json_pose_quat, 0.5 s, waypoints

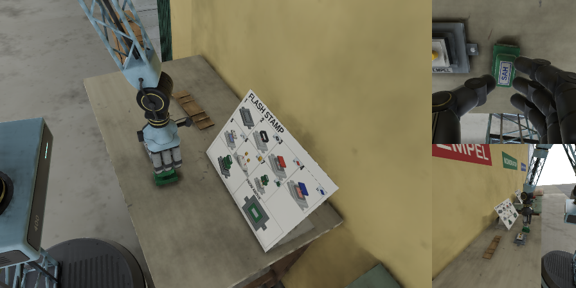R 466 168 900, 0 0 -100, 15 -99 0, 22, tips 0 -23 176, 30 21 178, 0 22 178, -30 21 178. Base. Camera 423 -394 1616, 24 62 -75, 96 -28 8
{"arm": {"position": [0.466, 0.168, 0.900], "rotation": [0.001, -0.997, -0.075, -0.002], "gripper": 0.022, "thumb": [0.000, -0.023, 0.176], "index": [0.030, 0.021, 0.178], "middle": [0.000, 0.022, 0.178], "ring": [-0.030, 0.021, 0.178]}, "base": [0.000, 0.000, 0.000]}

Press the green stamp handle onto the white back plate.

{"arm": {"position": [0.467, 0.166, 0.891], "rotation": [0.001, -0.999, -0.044, -0.001], "index": [0.030, 0.022, 0.178], "ring": [-0.030, 0.022, 0.178]}}
